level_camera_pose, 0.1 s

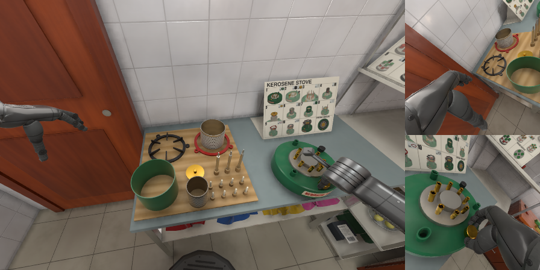R 456 541 285, 6 100 4, 84 -7 54, 29, tips 16 25 124, 24 69 126, 6 70 126, -9 42 57, -22 42 51. L -384 320 295, 0 100 0, -34 0 -94, 96, tips 15 12 123, 21 -106 124, 4 -106 125, -13 -107 122, -28 -104 102. Base. Head 5 45. Camera 632, 0 71 70, 100 0 0
R614635321506600504584493554029t500500500i500500500m500500500r500500500l500500500 L404580324500600500466500406096t500500500i500500500m500500500r500500500l500500500 B500500500 E500500

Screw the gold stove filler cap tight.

R615635321504600506553493584032t500499500i500502500m500501500 L404580323500600501466501406096
